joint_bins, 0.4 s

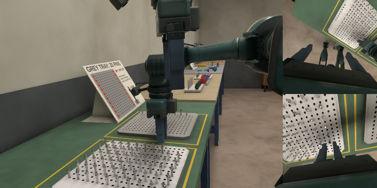R joints 85 33 -90 109 -95 89 -85, 414 -98 65, 0 0 -100, -33 -95 0, 20. L joints 112 37 -84 106 -68 103 -108, 397 126 269, 0 0 -100, 0 -100 0, 110. Torso joints 380. Base. Camera 436 520 319, 5 -98 -19, -100 -4 -7

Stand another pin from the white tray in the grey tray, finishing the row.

127 127 127 127 127 127 127 47 128 128 128 128 128 128 128 255 128 128 128 128
